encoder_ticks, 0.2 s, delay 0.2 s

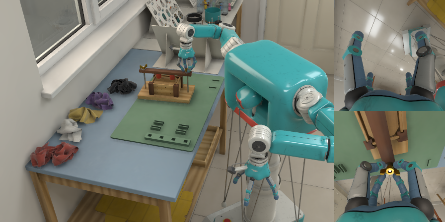R joints -49 65 65 139 95 -109 -153, 144 -509 184, 0 0 -100, -98 18 0, 27, tips 0 -20 123, 21 0 123, 0 20 123, -21 0 123. L joints 65 92 -53 117 -78 92 -18, 384 397 215, 0 0 -100, 51 -86 0, 126, tips 0 73 123, 73 0 123, 0 -73 123, -73 0 123. Torso joints 408. Base. Camera 1036 1161 1224, -34 -75 -57, -89 45 -6
1494,2786,2791,3626,3129,807,302,27,0,-20,123,21,0,123,0,20,123,-21,0,123,2793,3093,1449,3377,1163,3094,1849,126,0,73,123,73,0,123,0,-73,123,-73,0,123,408,0,0,2048

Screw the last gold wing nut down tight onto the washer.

1493,2786,2793,3628,3131,807,305,20,0,-16,123,17,0,123,0,16,123,-16,0,123,2793,3093,1449,3377,1163,3094,1849,126,0,73,123,73,0,123,0,-73,123,-73,0,123,408,0,0,2048
